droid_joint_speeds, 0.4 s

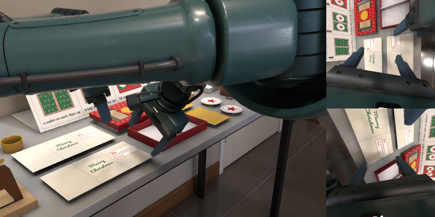R joints 70 2 -96 104 -145 97 12, 409 76 61, 57 0 -82, 82 -2 57, 80. L joints 84 59 -89 116 -99 54 -51, 477 149 148, 35 -44 -83, -84 24 -48, 86. Torso joints 356. Base. Camera -86 539 398, 64 -67 -37, -73 -69 -1

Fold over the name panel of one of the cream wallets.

[0.01, 0.00, -0.01, 0.00, 0.01, -0.01, 0.01, 0.27, -0.30, 0.29, -0.02, 0.18, -0.57, -0.39, 0.82, 0.25, -0.001, 0.000, 0.000, 0.000]
